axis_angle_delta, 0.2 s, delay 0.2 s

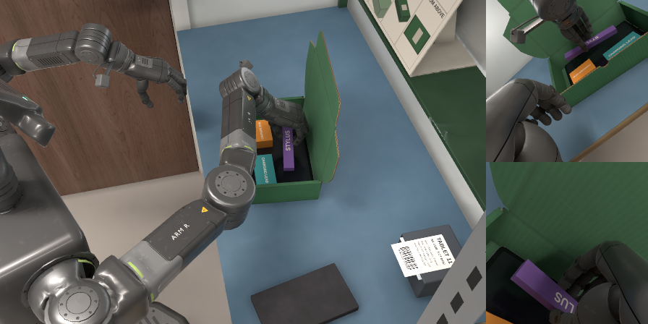R 662 32 66, 6 -4 -100, 83 -55 7, 20, tips 15 26 124, 21 62 125, 4 61 126, -12 59 122, -27 59 109. L 442 252 153, 12 -8 -99, -84 52 -14, 63, tips 15 -8 124, 21 -86 126, 4 -86 125, -13 -86 122, -27 -86 110. Base. Camera 86 -610 1036, 35 52 -78, 80 -60 -4

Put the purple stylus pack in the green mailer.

right position: -0.1 0.2 -1.3; rotation: 0.32 0.10 0.94 0.1; gripper: 0.5; thumb: -0.1 2.1 -0.7; index: -0.1 -1.2 -0.4; middle: 0.0 -0.6 -0.2; ring: 0.0 -0.4 -0.1; little: 0.0 0.0 0.0
left position: 0.0 0.1 0.0; rotation: -0.59 -0.78 0.23 0.1; gripper: 6.3; thumb: 0.0 0.0 0.0; index: 0.0 0.0 0.0; middle: 0.0 0.0 0.0; ring: 0.0 0.0 0.0; little: -0.1 -0.3 -0.2
base: 0.0 0.0 0.0
